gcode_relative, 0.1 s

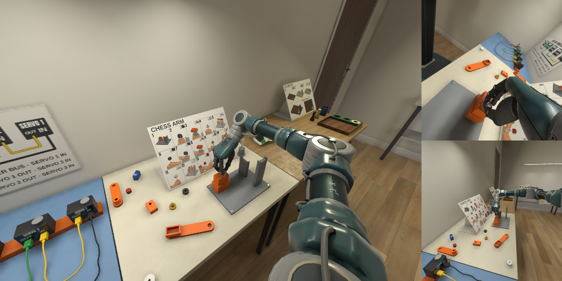R 444 -462 892, -3 7 -100, 14 99 7, 9, tips 15 34 124, 25 59 126, 6 58 124, -10 43 56, -22 42 51. Base. Head -44 33. Camera 116 -68 1369, 60 -58 -54, -70 -72 0

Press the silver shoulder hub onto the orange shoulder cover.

G91 G1 X-0.1 Y0.0 Z7.1 A0.0 B0.0 C0.0 S24.7
M100 (thumb) -0.1 -6.8 0.0
M100 (index) -1.0 8.1 -1.0
M100 (middle) 0.0 7.7 -0.1
M100 (ring) 0.1 -1.3 4.2
M100 (little) 0.6 -2.0 2.0
